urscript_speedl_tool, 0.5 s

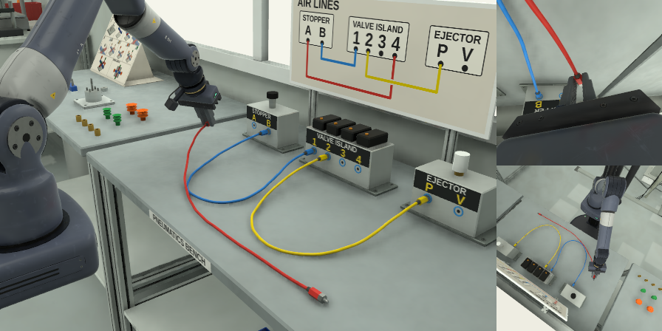R -115 418 1321, 22 87 44, -90 0 44, 14. Base. Camera 505, 0 39 92, 100 1 0

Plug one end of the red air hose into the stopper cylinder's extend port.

speedl(in_tool([-0.090, -0.101, 0.103, 0.35, 0.00, 0.61]), a=5)
rq_move(255)
set_base([0.000, 0.000, 0.000])
